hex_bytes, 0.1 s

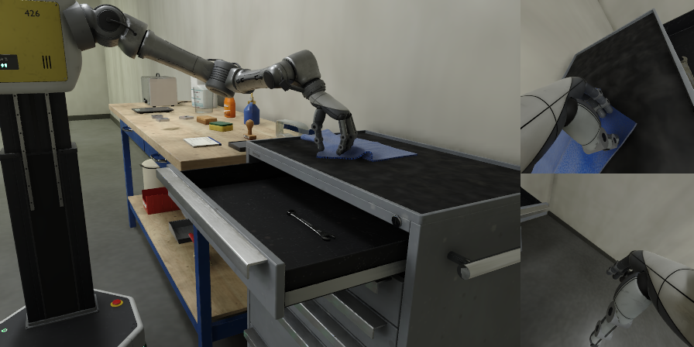R -682 -1 772, 0 100 0, 44 0 -90, 104, tips 9 -10 133, 25 112 135, 7 113 135, -11 113 131. L 187 229 1062, 0 100 0, -82 0 57, 39, tips 14 -23 134, 25 -78 136, 7 -79 135, -11 -79 131. Camera 361, 0 27 96, 100 0 0

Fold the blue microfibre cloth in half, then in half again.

8008008008008008000008008008008008008008008008008008008008047FE8078008008009E0800800800800800800800800800800800800
